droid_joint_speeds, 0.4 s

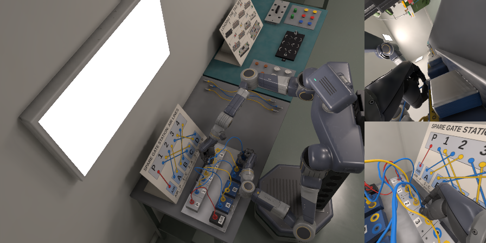R joints 13 81 -87 77 69 -45 64, 550 134 94, -18 53 -83, 96 27 -3, 0, tips 14 35 125, 16 56 126, 7 45 65, -10 42 58, -21 41 53. L joints 82 43 -101 105 -56 65 18, 382 46 78, 59 -78 -19, 79 61 -7, 0, tips 15 -36 106, 19 -55 108, 6 -45 63, -10 -43 56, -22 -42 50. Torso joints 544. Base. Camera 416 885 1633, 16 -53 -83, -98 -14 -11

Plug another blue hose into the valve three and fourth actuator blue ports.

[0.00, -0.02, 0.02, -0.01, 0.02, 0.02, -0.02, 1.00, 0.000, 0.000, 0.000, 0.000, 0.000, 0.000, 0.000, 0.000, 0.000, 0.000, 0.000, 0.000, 0.000, 0.000, 0.000, 0.00, 0.00, 0.00, 0.00, 0.00, 0.00, 0.00, 1.00, 0.000, 0.000, 0.000, 0.000, 0.000, 0.000, 0.000, 0.000, 0.000, 0.000, 0.000, 0.000, 0.000, 0.000, 0.000, 0.000, 0.000, 0.000, 0.000]
